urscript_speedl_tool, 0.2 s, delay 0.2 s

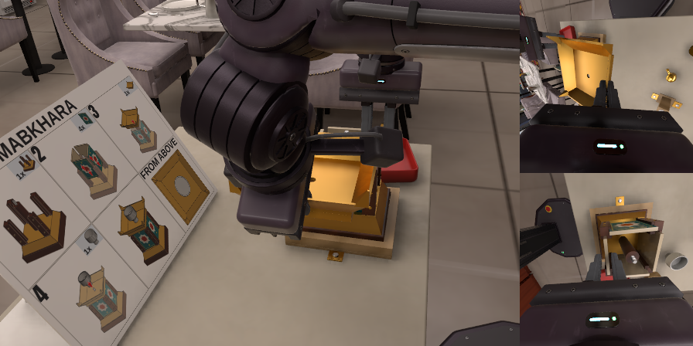R 152 375 677, 0 100 0, -96 0 29, 18. L 18 299 422, 18 79 59, -23 62 -75, 2. Camera 1296, -4 53 85, 100 8 0

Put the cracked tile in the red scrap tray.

speedl(in_tool([0.000, 0.001, 0.028, 0.00, 0.00, 0.00]), a=5) # right
rq_move(214) # right
speedl(in_tool([0.000, 0.000, 0.000, 0.00, 0.00, 0.00]), a=5) # left
rq_move(254) # left
